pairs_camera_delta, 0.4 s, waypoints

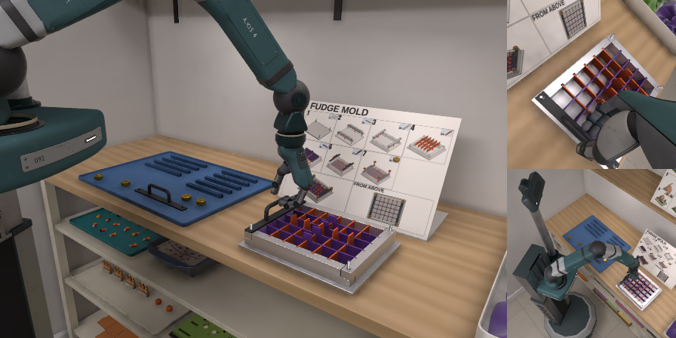R 63 62 934, -47 64 62, 63 73 -27, 17, tips 15 31 125, 24 63 125, 7 63 125. Base. Camera 1309, 0 -95 -33

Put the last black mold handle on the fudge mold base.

position x=+1 y=-19 z=-7 rotation rx=-0.2 ry=-0.5 rz=-0.1 grip=-1 thumb thumb_x=+0 thumb_y=+0 thumb_z=+0 index index_x=+0 index_y=-1 index_z=+0 middle middle_x=+0 middle_y=+0 middle_z=+0 | base forward=+0 left=+0 turn_left=+0.0
